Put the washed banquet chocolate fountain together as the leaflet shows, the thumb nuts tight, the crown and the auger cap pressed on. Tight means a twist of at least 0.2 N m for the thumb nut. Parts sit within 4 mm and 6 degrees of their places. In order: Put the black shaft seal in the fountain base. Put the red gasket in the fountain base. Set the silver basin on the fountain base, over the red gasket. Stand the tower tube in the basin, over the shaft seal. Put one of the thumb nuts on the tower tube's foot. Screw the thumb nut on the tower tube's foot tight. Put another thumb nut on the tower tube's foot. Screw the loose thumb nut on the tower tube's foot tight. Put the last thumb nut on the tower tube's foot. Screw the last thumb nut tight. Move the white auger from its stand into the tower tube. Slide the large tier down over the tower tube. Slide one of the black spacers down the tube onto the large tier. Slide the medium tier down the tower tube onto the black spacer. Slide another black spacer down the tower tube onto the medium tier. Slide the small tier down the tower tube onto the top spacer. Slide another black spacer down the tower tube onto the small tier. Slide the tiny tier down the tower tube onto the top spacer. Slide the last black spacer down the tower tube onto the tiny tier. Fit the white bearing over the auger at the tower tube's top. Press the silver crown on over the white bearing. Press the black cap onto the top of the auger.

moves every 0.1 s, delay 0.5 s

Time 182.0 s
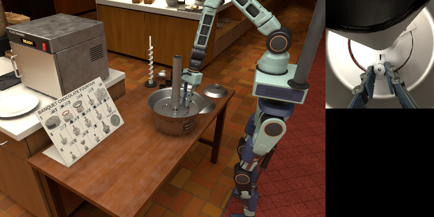C533 R533699567482598489445500584023e569546579

R500500498499532500500
R500500498499528500500e498509506
R500500499499521501500
R500500499499511501500
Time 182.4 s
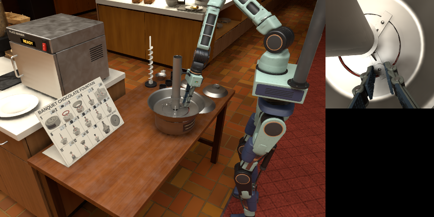C533 R533699567479598499492499600023e576553598

R500500499499504500500
hold
hold
R500500499500499500514
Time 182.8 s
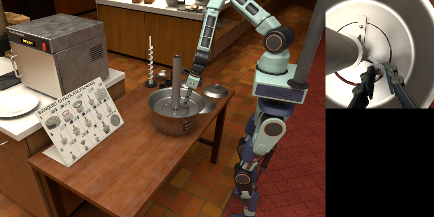C533 R533699566480598508534499594023e575557600

R500500499500499500508
hold
hold
hold
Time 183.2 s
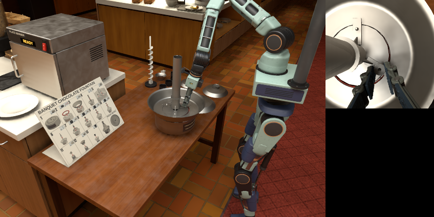C533 R533699566480598508537500593023e574557600

R500500501500493500500
R500500502500485500500
R501500502500476500500
R500500501499469500500e505492499
